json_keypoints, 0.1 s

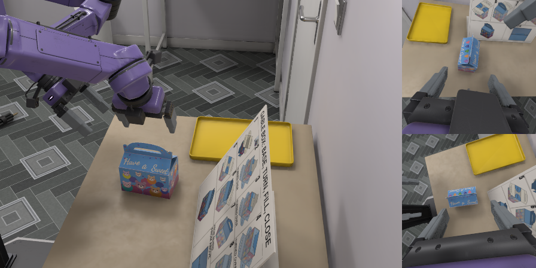R 546 -92 248, 5 47 -88, 100 -10 0, 94. L 388 -9 189, 70 -9 -71, -13 -99 0, 94. Base. Camera 761 -916 837, -10 80 -59, 99 12 0
{"right": {"points": [540.1, -148.5, 353.8, 489.4, -86.4, 247.9, 602.8, -97.6, 248.3]}, "left": {"points": [303.8, 1.8, 273.6, 380.8, -65.3, 188.8, 395.4, 47.3, 188.9]}, "base": [0.0, 0.0, 0.000]}

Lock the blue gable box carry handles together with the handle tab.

{"done": true}
